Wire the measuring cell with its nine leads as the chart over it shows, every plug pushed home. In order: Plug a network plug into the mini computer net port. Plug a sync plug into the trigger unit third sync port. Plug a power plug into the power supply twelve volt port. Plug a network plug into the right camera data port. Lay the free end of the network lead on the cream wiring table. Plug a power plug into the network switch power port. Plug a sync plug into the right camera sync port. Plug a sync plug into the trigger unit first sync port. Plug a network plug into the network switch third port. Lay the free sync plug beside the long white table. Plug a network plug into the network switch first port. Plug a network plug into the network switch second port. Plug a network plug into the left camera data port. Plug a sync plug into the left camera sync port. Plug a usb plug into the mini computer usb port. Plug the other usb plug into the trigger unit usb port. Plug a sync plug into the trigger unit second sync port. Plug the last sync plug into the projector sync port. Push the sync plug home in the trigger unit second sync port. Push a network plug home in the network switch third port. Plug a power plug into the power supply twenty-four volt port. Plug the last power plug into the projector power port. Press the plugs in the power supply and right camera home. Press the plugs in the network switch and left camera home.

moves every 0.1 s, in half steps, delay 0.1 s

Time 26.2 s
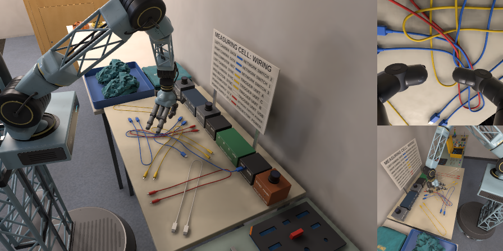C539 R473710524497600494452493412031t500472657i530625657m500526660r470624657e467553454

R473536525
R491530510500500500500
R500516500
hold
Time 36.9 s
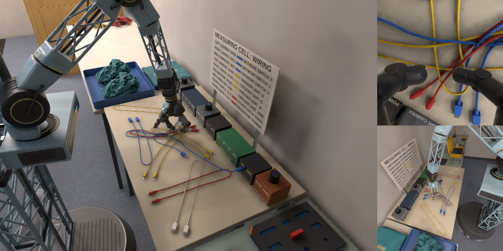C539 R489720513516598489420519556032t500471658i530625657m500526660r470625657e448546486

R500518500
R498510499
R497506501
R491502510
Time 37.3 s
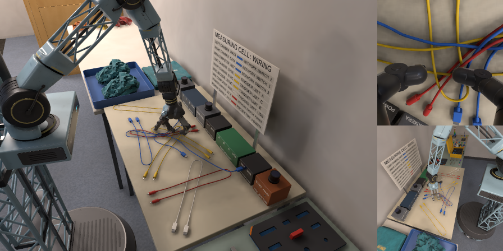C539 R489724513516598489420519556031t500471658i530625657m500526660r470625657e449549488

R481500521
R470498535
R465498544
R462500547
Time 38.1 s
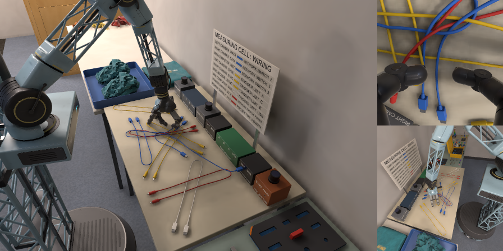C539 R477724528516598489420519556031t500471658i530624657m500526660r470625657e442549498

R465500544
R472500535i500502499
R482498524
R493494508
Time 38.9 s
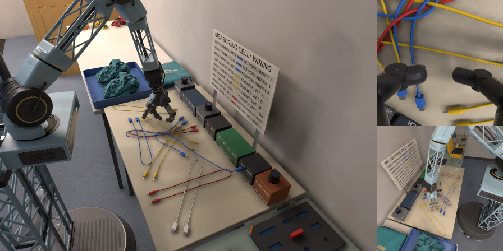C539 R470720536516598489420519556032t500471658i530625657m500526660r470625657e437548502

hold
R500500500500500500500
hold
hold
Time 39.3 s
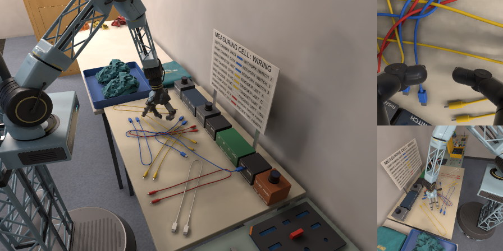C539 R470718536516598489420519556032t500471658i530625657m500526660r470625657e436546500

hold
R501482498500502500500
R504464489500506500500
R518454457500518500500
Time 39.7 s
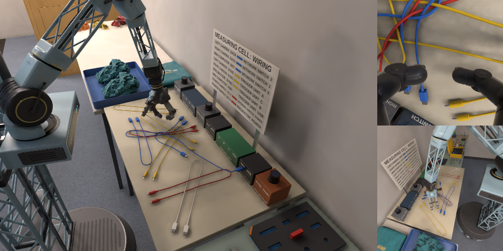C539 R470716536516598489420519557032t500471658i530625657m500526660r470625657e436545499

R533460420500528500500
R546476393499540502500
R551490380499546502500i500500501
R552500374500548500500
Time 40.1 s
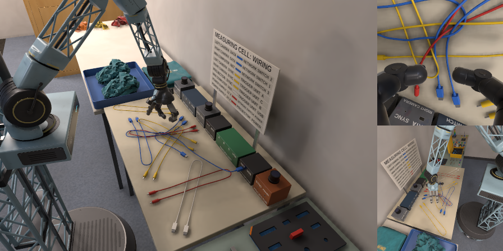C539 R477709519513598486434519573032t500471658i530625656m500526660r470625657e437538489

R552500374500548500500
R552498374500548500500
R552500374499548502500
R552502376499548502500
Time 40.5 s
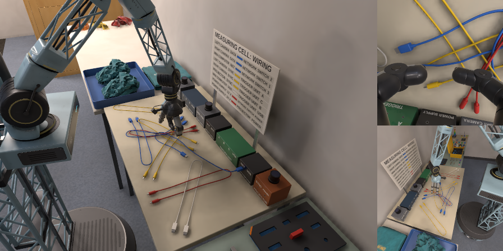C539 R488709494508598483463519591032t500471658i530624657m500526660r470625657e443536477

R552502376500548500500
R552500374498548499500
R552500374498546499500
R549504377500538500500
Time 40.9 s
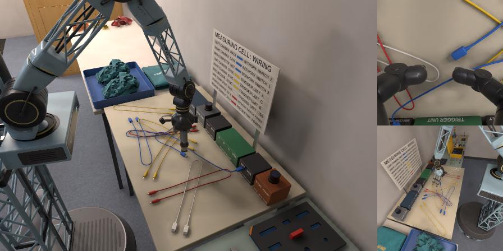C539 R498709468501598481495519598032t500471658i530624657m500526660r470625657e451537462

R547510385500528500500
R537528409500518500500
R525544441
R513544473
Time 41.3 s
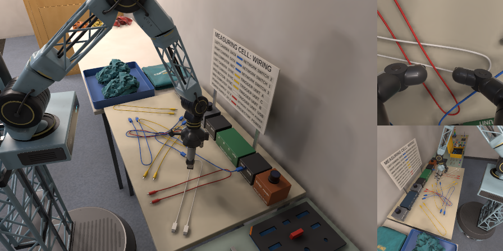C539 R507713447497598482514518597032t500471658i530624658m500526660r470625657e458540449

R503536490498500499500
R502528501
R499528502
R501524503
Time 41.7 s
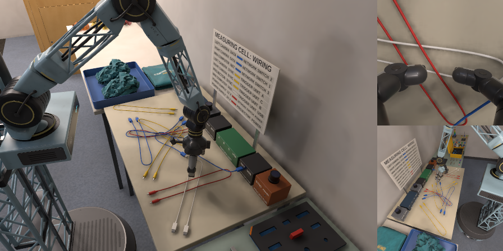C539 R508721445497598481514519597032t500471658i530624658m500526660r470625657e463547449

R498518499
R500510500
R498504499
R492502498
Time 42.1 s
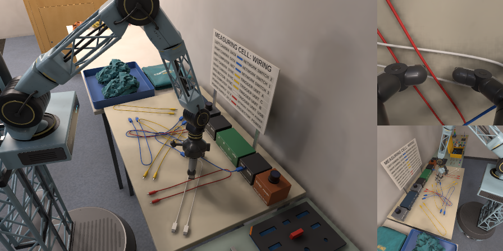C539 R508724445497598481514519597032t500471658i530624658m500526660r470625657e465549450

R483500493
R474500488i500502498
R469500486
R464500487i500501499
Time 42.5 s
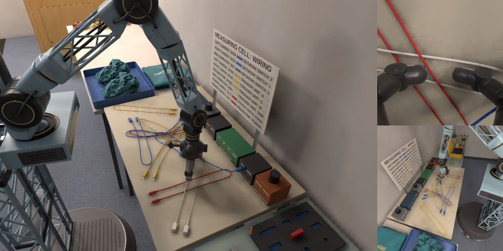C539 R504724443497598481514519597032t500471658i530624657m500526660r470625657e464549450

R464500487i500498501
R462500486i500501499
R467500485
R474500488i500502498
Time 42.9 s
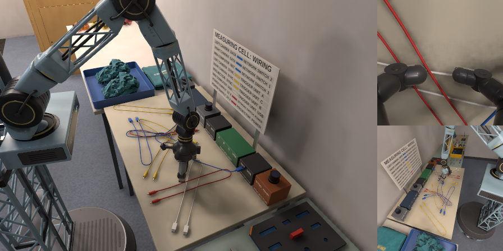C539 R497724440498598482514519597032t500471658i530622659m500526660r470625657e463546451

R483500493i500503498
R492496498i500503497
R500488500
R502474501i500501499
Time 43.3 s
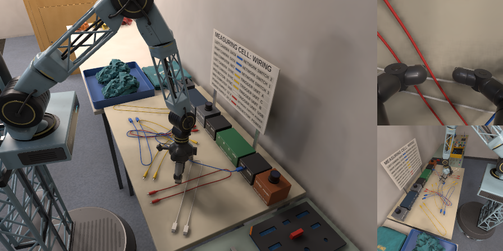C539 R494723439498598481514519597032t500471658i530625657m500526660r470625657e462545451

R502464501
R500472500r500499500
hold
hold
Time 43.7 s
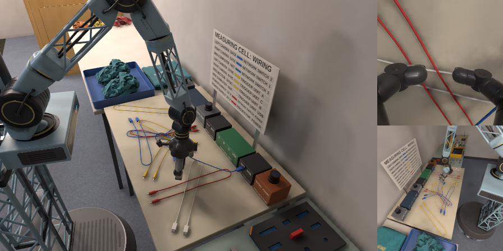C539 R494718439498598481514519597032t500471658i530625656m500526660r470624657e458541449

hold
Rr500501500
hold
hold
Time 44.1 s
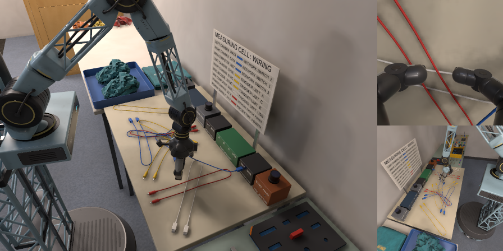C539 R495718439497598481514519597032t500471658i530625656m500526660r470626656e458541449

hold
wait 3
R501484503502502501500
R503468509503504499500
R507456538505512497500
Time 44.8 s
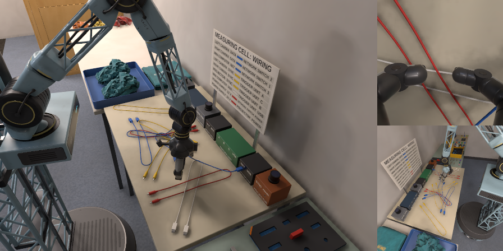C539 R495717439497598481514519597032t500471658i530625657m500526660r470625657e458540448

R510458574509518499500
R518470604511524497500
R520488615513528498500
R520498622514528496500
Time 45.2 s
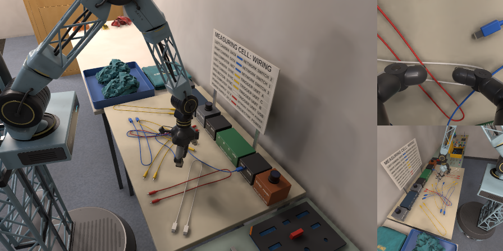C539 R497709452497599487526513596032t500471658i530625657m500526660r470625657e453535449

R520500624514528496500
R518504621512526495500
R518512610510522495500
R513530584508514496500
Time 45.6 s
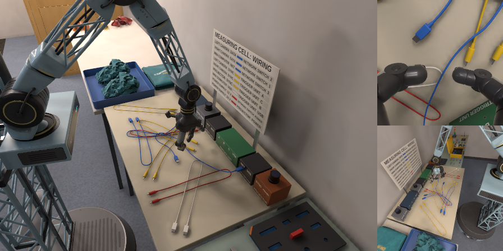C539 R501709477498600496545505589032t500471658i530625657m500526660r470625657e453538457

R508544555507510498500
R504542526
R501532509
R500516500
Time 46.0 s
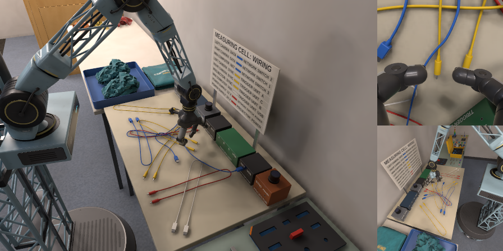C539 R503717491499600499552501585032t500471658i530625657m500526660r470625657e457544464

hold
hold
hold
R504506495501494498500t500502500m500498500
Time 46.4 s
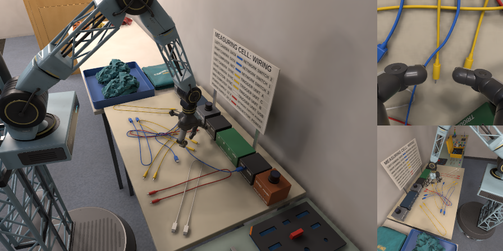C539 R503719491500600500552500585032t500471658i530625657m500526660r470625657e458546465

R509514490501490498500t500505500m500495500
R515522486503484499500t500502500i500499501m500497499r500499501
R519524485503478497500m500499500r500499500
R520526483503476497500t500502500m500498500
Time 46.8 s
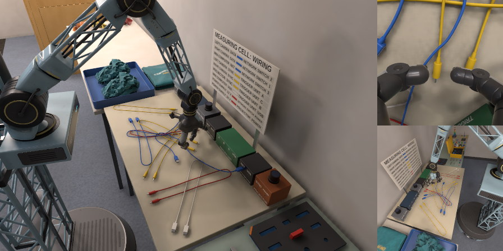C539 R504721489501600501546499589025t500474658i530625657m500523660r470625657e461548463

R517524485503480499500t500501500i500499501m500496499
R512520487503486499500t500501500i500500499m500499500r500503497
R507518492503492499500m500499500
R503514499t500503499i500498501m500496499r500504497
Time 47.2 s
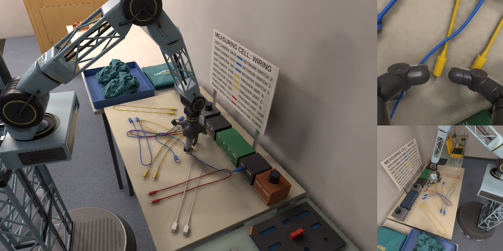C539 R508726486501600503533497594022t500475658i530624658m500520660r470619662e465552458

R502510501t500502500i500501499m500501500r500505496
Ri500501500
Ri500501500
Rt500501500i500501500m500498500
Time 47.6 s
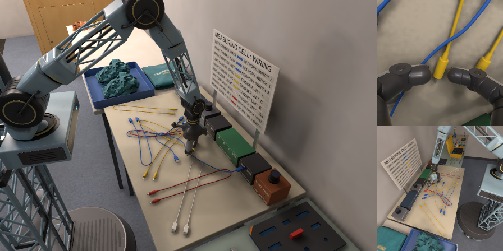C539 R508728486502600503532496595020t500476658i530624657m500520660r470623659e467554458

Rt500505500m500496500
hold
Rt500505500m500496500
Rt500504500m500496500
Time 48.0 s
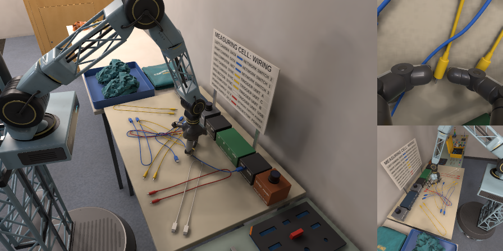C539 R508728486502600503532496595015t500479658i530625657m500518660r470623659e467554458

Rt500503500m500496500
Rt500503500m500496500
Rt500504500m500496501
Rt500499500m500500501
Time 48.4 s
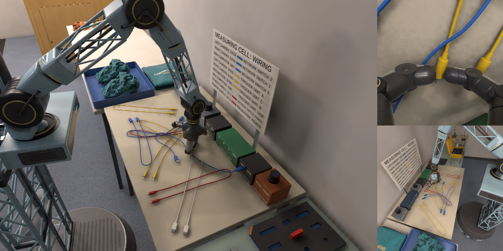C539 R508728486502600503532496595008t500483658i530624657m500514660r470623659e467554458

R500496500t500502498i500499501m500495498r500500499
R498492499t500506497i500495504m500490495r500497503
R498482499t500506497i500492506r500494505
R498476499t500506497i500491507m500491495r500494505
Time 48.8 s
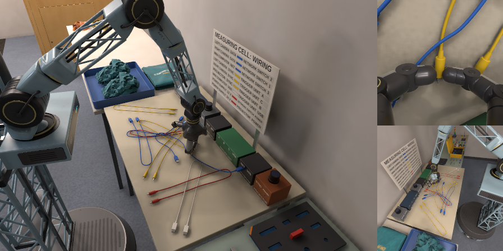C539 R508728486502600503532496595005t500484658i530623659m500512660r470621661e466553457

R500470500t500507496i500492506m500490494r500493505
R500472500i500492506m500489494r500494505
R502480501t500508496i500492505m500488494r500495504
R500492500i500492505m500488493r500493504
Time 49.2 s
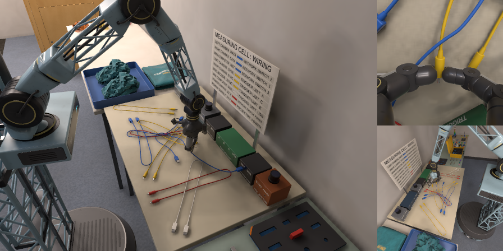C539 R508722486502600503532496595005t500484658i530613667m500512660r470613667e464549456

Ri500492505r500495503
Ri500492505r500498502
R500498500500498500500i500492504
R500486500500496500500
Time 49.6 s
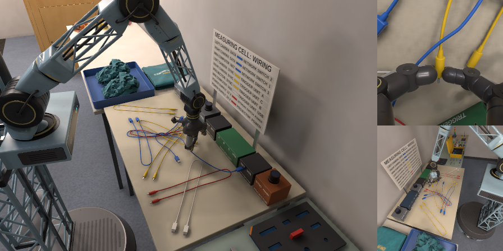C539 R508721486502600503532496595005t500484659i530603672m500512660r470603673e463549456

R503472497499490502500r500501499
R511454487499478504500i500496501r500497502
R524444472500466506500
R541452450500456506500e503488425
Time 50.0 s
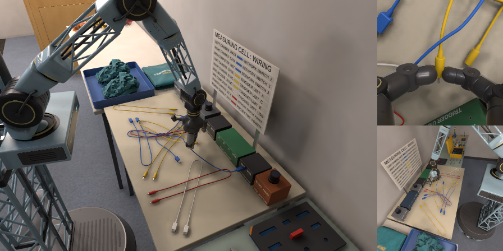C539 R509716485501600503524497597005t500484659i530597675m500512660r470607671e462546452

R555470431500450508500e516508421
R563490427498448508500e528528423
R566504431496450507500r500501499
R566522445496454505500
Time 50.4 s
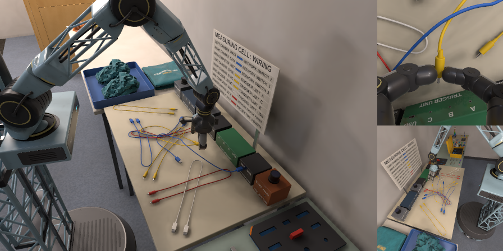C539 R519709473495600501491498600005t500484659i530594676m500512660r470604673e464546437

R566536464497460503500
R557544486497470503500r500498501
R542540501497482501500
R525530508500492500500r500496502
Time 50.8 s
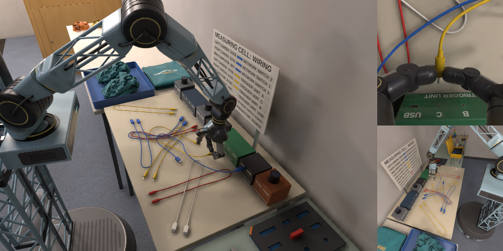C539 R532715465492600497463499593005t500484659i530594676m500512660r470605672e473558430

R515520507
R508510502
R502502501499500497500t500508495r500497501
R500498500
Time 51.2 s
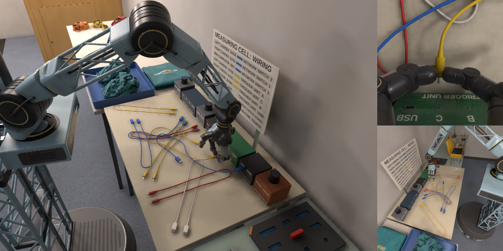C539 R535720466491600497459499591005t500484659i530594676m500512660r470601674e476564430

Rr500497501
R500500500r500496502
hold
hold
